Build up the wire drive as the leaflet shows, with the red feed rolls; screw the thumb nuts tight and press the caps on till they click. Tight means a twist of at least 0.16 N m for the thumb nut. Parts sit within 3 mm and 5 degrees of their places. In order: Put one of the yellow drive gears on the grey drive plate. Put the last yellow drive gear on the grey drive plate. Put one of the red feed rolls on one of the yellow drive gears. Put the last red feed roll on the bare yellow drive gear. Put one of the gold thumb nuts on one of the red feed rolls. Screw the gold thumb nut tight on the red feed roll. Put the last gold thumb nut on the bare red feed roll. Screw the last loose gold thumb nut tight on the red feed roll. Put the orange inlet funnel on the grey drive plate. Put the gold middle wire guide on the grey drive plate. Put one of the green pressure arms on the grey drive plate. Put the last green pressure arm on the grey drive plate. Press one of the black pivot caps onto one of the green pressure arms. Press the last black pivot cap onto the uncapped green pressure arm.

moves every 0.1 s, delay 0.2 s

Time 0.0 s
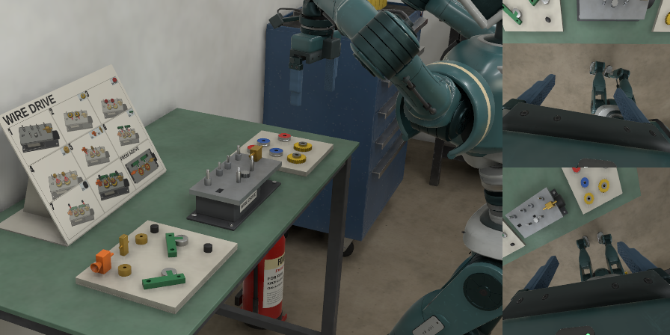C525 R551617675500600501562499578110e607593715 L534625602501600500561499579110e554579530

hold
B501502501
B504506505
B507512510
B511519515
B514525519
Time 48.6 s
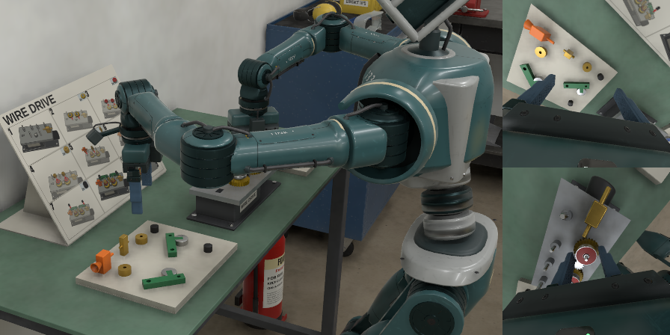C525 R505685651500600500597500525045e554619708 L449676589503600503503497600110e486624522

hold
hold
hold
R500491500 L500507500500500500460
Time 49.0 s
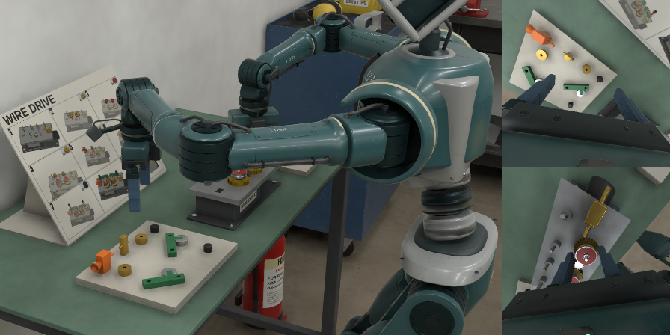C525 R505685651500600500597500525045e554619708 L448676589501600500503500600110e485623523

R501482501 L500517500500500500460
R506472510 L500529500500500500460
R514466521 L500537499500500500460
R521470533 L501533500500500500460
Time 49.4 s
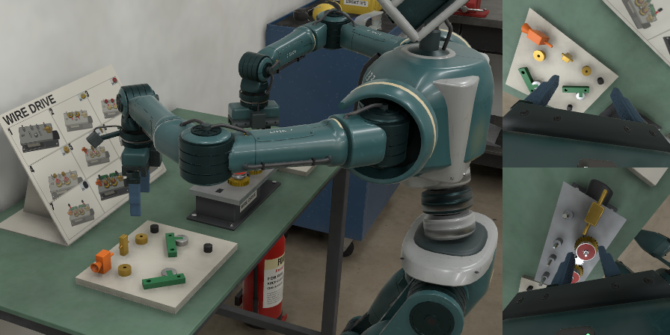C525 R506680651500600500597500525045e554617709 L448681589501600500503500600092e485624523

R526480541 L501524500500500500460
R529487545500500499500 L500514500500500500468
R530489546 L500508500
R530490546e550499518
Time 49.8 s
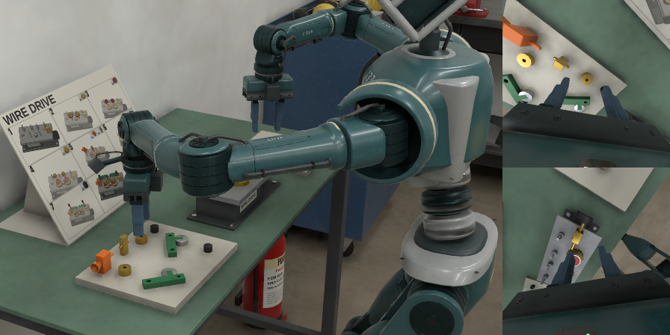C525 R515668667500600500597500525045e567613718 L449694589502600500503500600056e485630524

R530491546 L500501500
R529491546
R529491545 L500501500
R528491544
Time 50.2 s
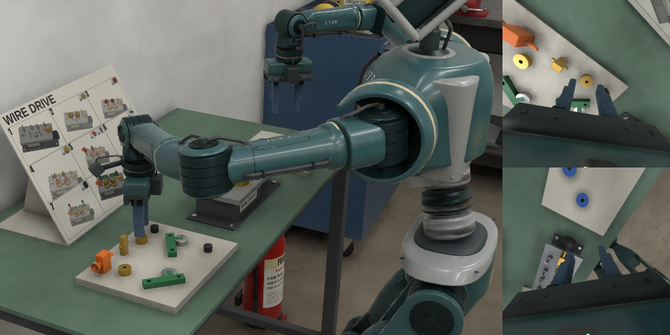C525 R527664687500600500597500525045e589613727 L448695589501600500503500600038e485631524

R526492541
R520494532
R513496520
R506498510
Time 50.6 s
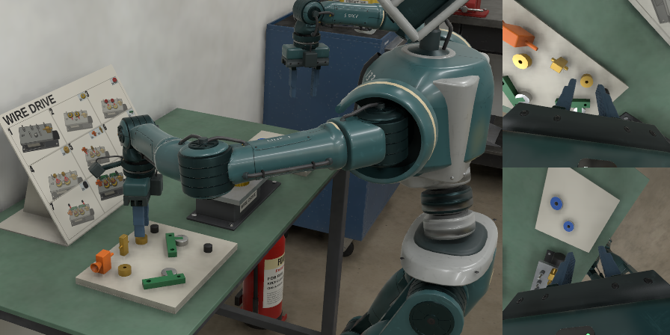C525 R539660706500600499597500525045e608616729 L448695589501600500503500600038e485631524

hold
hold
hold
L500505500500502500500
L499511500500504500500
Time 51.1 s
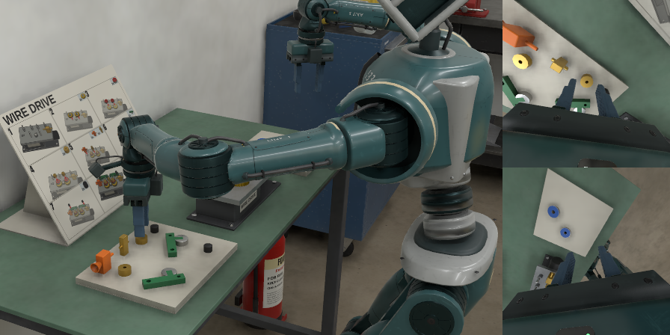C525 R541659710500600500597500525045e613617729 L448695589501600500503500600038e485631524

L499514500500503500500
L499512501
L500508501500501501500
L500504500
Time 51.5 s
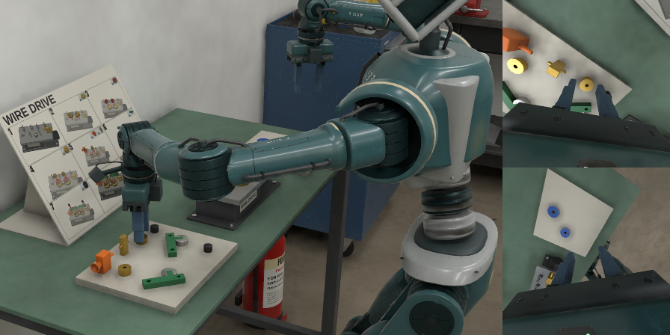C525 R541659710501600500597499525045e613617729 L448699589502600500507500600038e485632525

hold
hold
L500500500500500500462
hold
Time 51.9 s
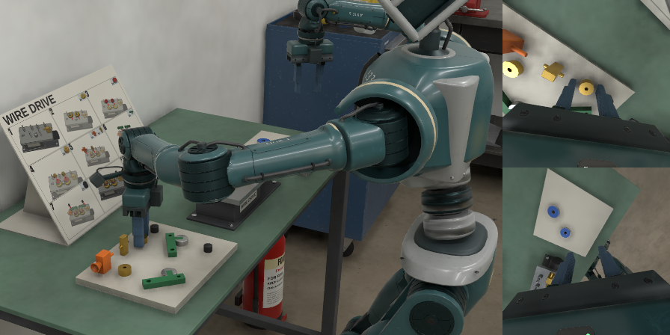C525 R541659710501600500597500525045e613617729 L448701589501600500508500600038e486633525

hold
hold
L500499500
L500494500
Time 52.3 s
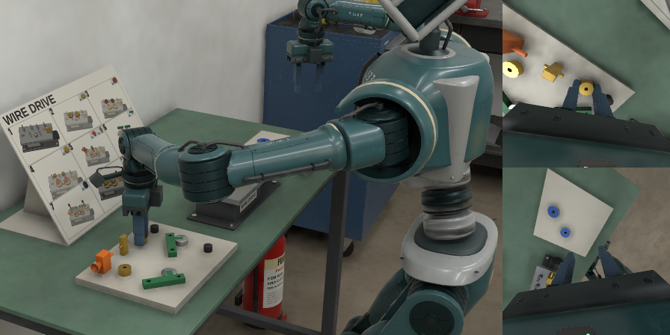C525 R541659710501600500597500525045e613617729 L448701589501600500508500600025e486633525

L500486500
L500475500
L500469500
L500472500
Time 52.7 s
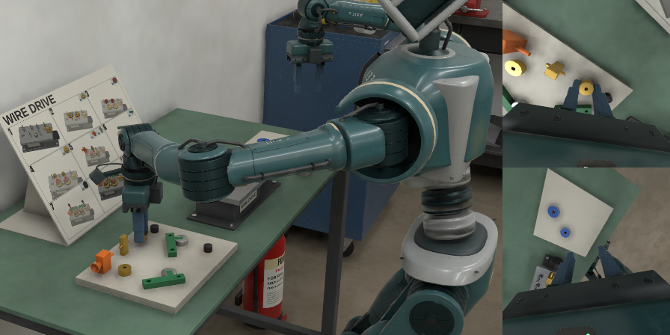C525 R541659710501600500597499525045e613617729 L448699589501600500508500600025e486632525

L500481500
L500490500
hold
hold
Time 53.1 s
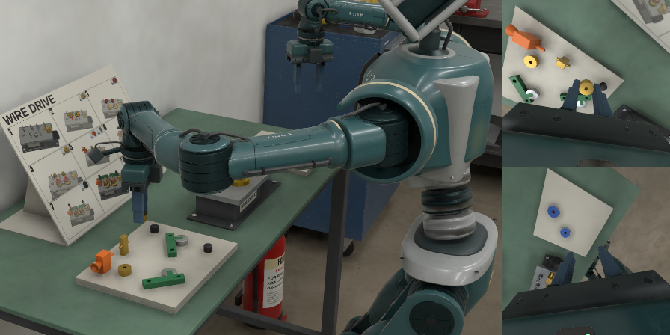C525 R541659710501600500597500525045e613617729 L448687589501600500508500600025e485628524

hold
L501492501500498500500
L503482503500494500500
L510475510500480500500
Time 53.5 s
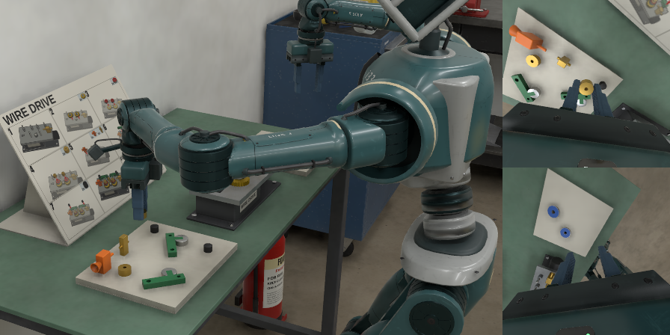C525 R541659710501600500597500525045e613617729 L448686589501600500507500600025e485627524

Re501500500 L518474518500466499500e498487508
L522480522500458500500e497489511
L523489523500455500500e497494513
L523496523500454500500e497497514
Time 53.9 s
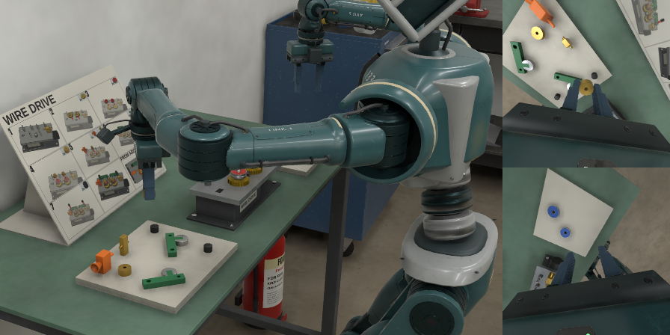C525 R541659710501600500597500525045e613617729 L453676595501600501471500596025e485623525

L523498523500454500500e497499515
L523499523501454500500e497497517
L523500523501454500500e497499518
L522499524500454500500e498498518
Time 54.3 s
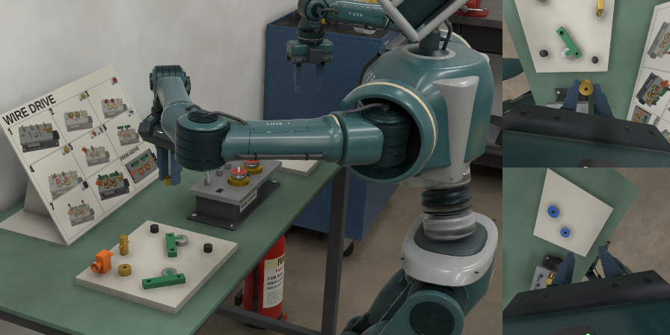C525 R541659710501600500597499525045e613617729 L463674605500600501417500556025e483622532

Re501501500 L522499524500454500500
L523499524500454500500
L524499524501453500500
L524501524501453500500
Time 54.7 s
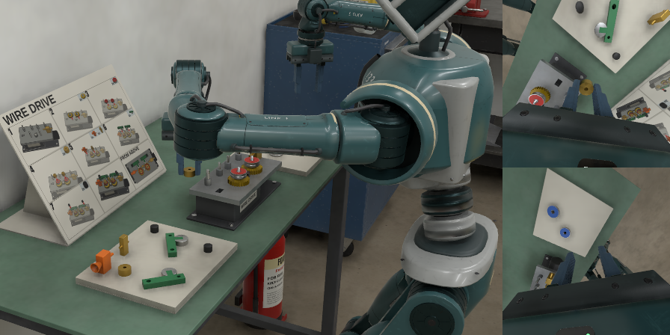C525 R541659710501600500597499525045e613617729 L472674615499600500401499490025e482620540

L523499524500454500500
L522499523500454500500
L522499523500454500500
L523499523500454500500
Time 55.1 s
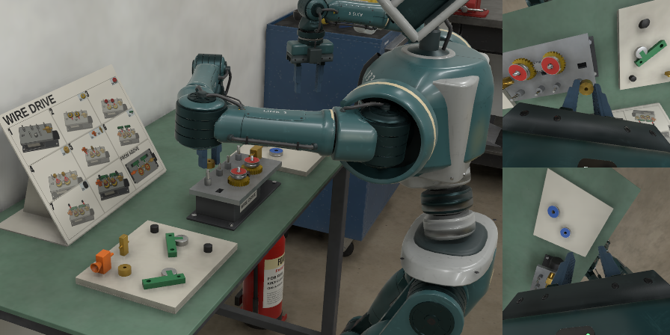C525 R541659710501600500597499525045e613617729 L482673626499600500430499428025e482620550

L523499524500454500500
L523499524501453500500
L523499523501453500500
L523500523500454500500
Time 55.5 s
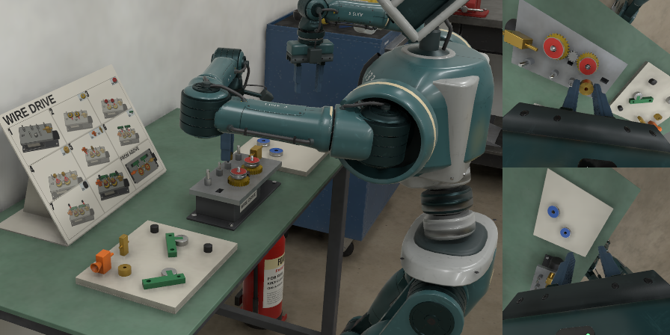C525 R541659710501600500597499525045e613617729 L492673636499600499492499400025e483619561

L523501523500455499500
L520502520500460500500
L516503516500468500500
L510505510501480500500
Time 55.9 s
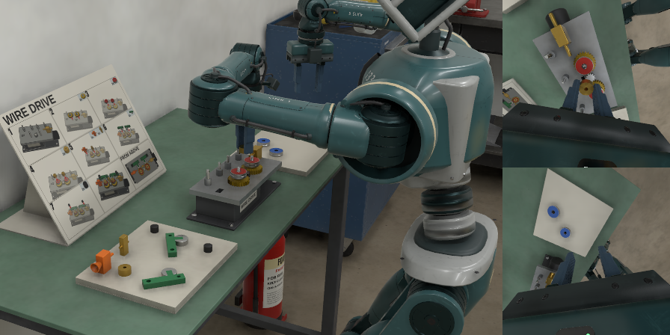C525 R541659710501600500597499525045e613617729 L502673647500600499557499418025e486618572

L505507505501490500500
L502506502500496500500
L501504500
L500502500
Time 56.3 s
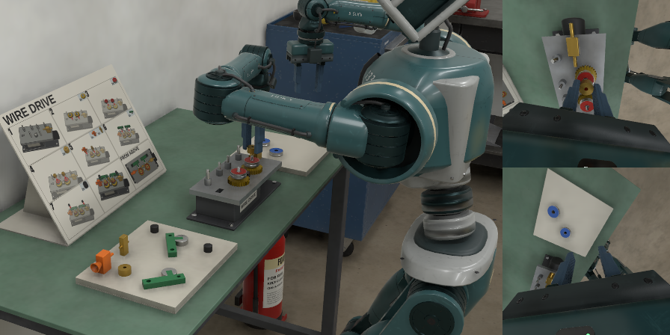C525 R541659710501600500597499525045e613617729 L506676651499600499576500436025e488619578

hold
L500500500
hold
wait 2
L499502500
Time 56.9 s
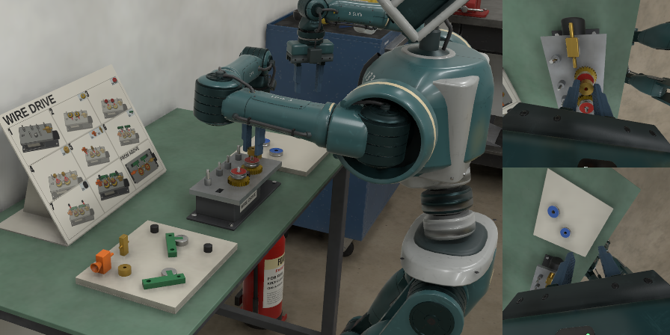C525 R541659710501600500597500525045e613617729 L506677651500600499577500436025e488620578

L499504501
L499506501
L500507500
L500506500
hold
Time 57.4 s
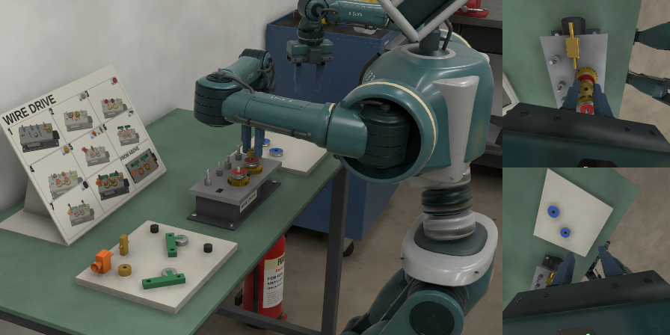C525 R541659710501600500597500525045e613617729 L506678651500600499577500436025e488620578

hold
hold
hold
L500501500500522500500
L500501500500544500500
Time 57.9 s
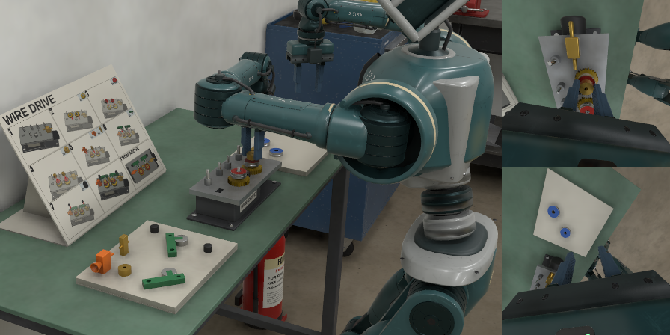C525 R541659710501600500597500525045e613617729 L506680651499600499577500436025e488621578

L500501500500553500500
L501501500500553500500
L501501500500554500500
L501501500500554500500
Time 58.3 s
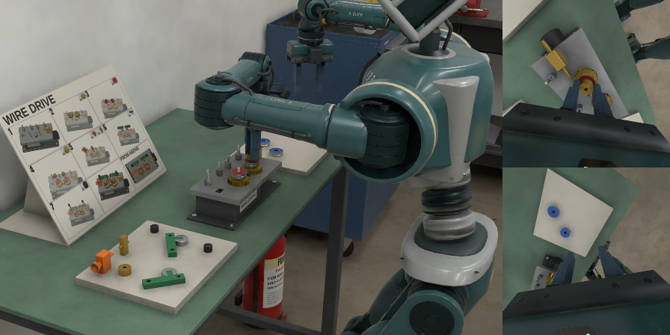C525 R541659710501600500597500525045e613617729 L506680651499600500525500403025e488622578

L501501500500554500500
L500501500500553500500
L501501500500553500500
L501501500500554501500
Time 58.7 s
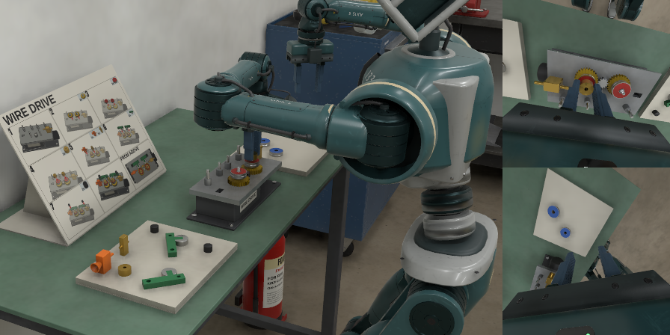C525 R541659710501600500597500525045e613617729 L505680651499600500447500415025e488622578

L501501500500554501500
L501501500500554500500
L501501500500553500500
L501500501500554500500
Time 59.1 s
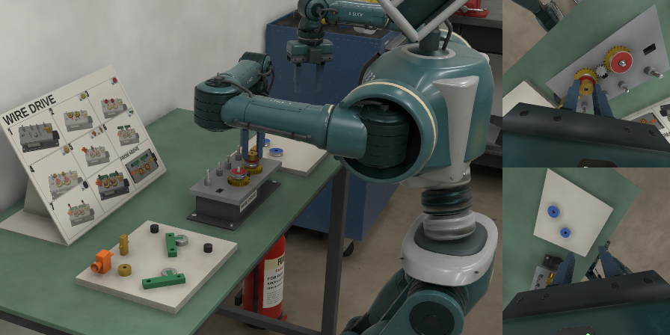C525 R541659710501600500597499525045e613617729 L505680651499600501402499479025e488622578

L501500501500554500500
L501500501500553500500
L501501500500553500500
L501501500500554500500
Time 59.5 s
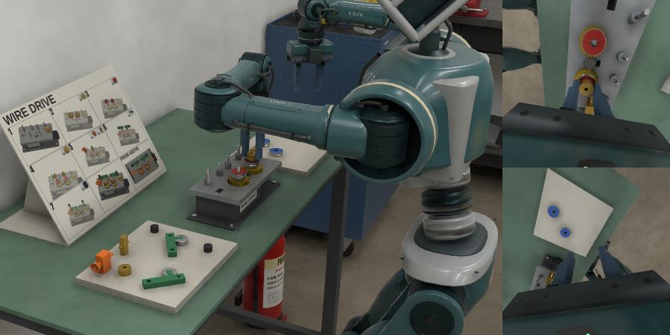C525 R541659710501600500597499525045e613617729 L505680651500600502417499556025e488623578

L501501500500554500500
L501501501500554500500
L501500500500554500500
L501500500500553500500
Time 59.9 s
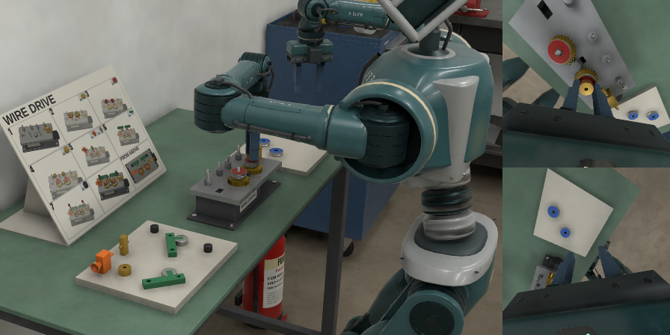C525 R541659710501600500597500525045e613617729 L505680652501600501483499599025e488623578

L501500500500553501500
L501500500500554501500
L501500500500554500500
L501500500500550500500
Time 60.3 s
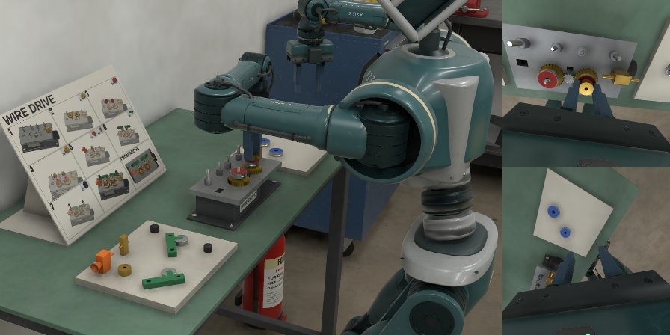C525 R541659710501600500597499525045e613617729 L506680652501600500559499581025e488623578

L501500500500531500500
L501500500499511500500
hold
L501500500500500500500
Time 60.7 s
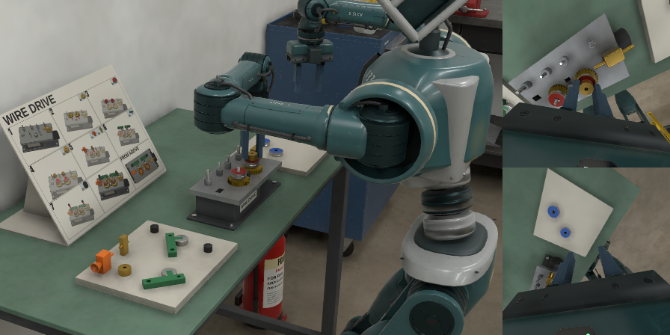C525 R541659710501600500597499525045e613617729 L506680652501600500594499535025e488624578

hold
L501500500500499500514
L501500500500499500507
hold
L499500500500500500500
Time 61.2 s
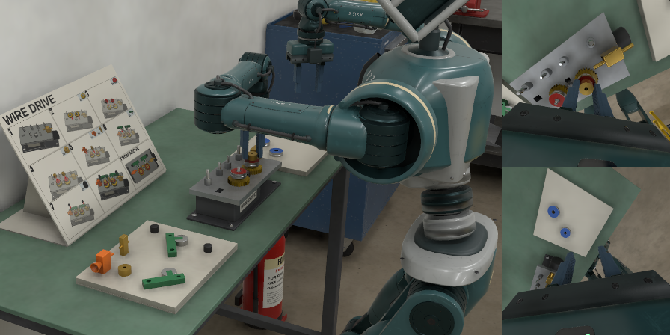C525 R541659710501600500597499525045e613617729 L506680652501600499594500534025e488624578

L499500500500499500500
L499501500500492500500
L499501500500483500500
L500501500500468500500
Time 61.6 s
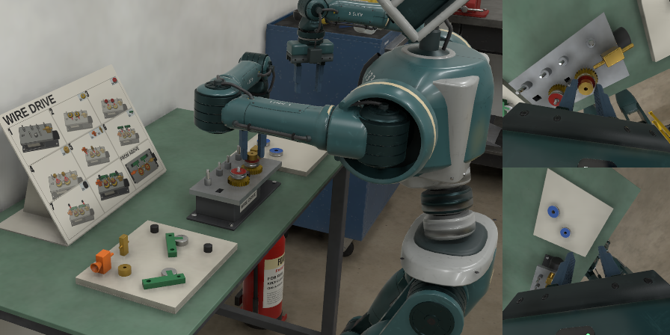C525 R541659710501600500597500525045e613617729 L506680652501600499593500537032e488624578

L500501500500455500500
L500500500500449500500
L500500500500448500500
L500500500500448500500
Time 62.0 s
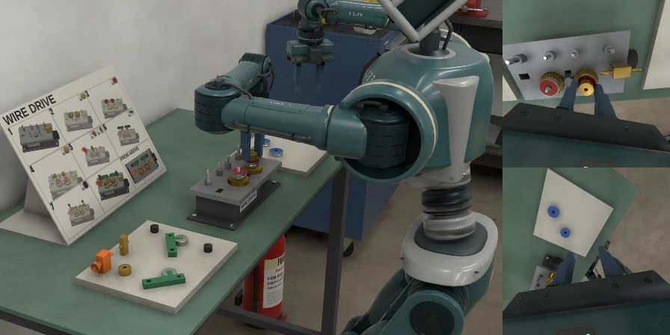C525 R541659710501600500597500525045e613617729 L506680652501600500562500579032e488624578

L500500500501448500500
L500500500501448500500
L500500500500448500500e500496499
L500500500500448499500
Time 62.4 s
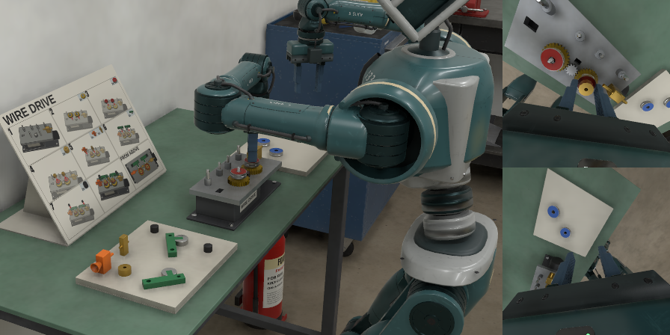C525 R541659710501600500597500525045e613617729 L505680652501600501488499599032e488624578

L500500500500448500500
L500500500500448500500
L500499500500448500500
L500499500500448500500
